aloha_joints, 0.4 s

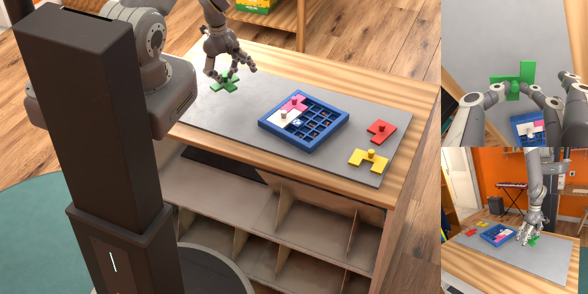R joints 2 62 14 101 -56 25 75, 586 51 104, 6 -4 -100, 87 -49 7, 13, tips 0 -19 175, 30 95 176, 0 17 177, -30 96 176. Torso joints 919. Camera -698 -673 1170, 63 37 -69, 46 -89 -6
[0.032, 1.089, 0.245, 1.761, -0.980, 0.432, 1.313, 0.09, 0.000, -0.019, 0.175, 0.030, 0.095, 0.176, 0.000, 0.017, 0.177, -0.030, 0.096, 0.176, 0.919]

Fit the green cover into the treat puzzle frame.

[0.216, 1.065, 0.261, 1.779, -0.991, 0.433, 1.089, 0.00, 0.000, -0.002, 0.168, 0.030, 0.094, 0.176, 0.000, -0.010, 0.165, -0.030, 0.094, 0.177, 0.919]
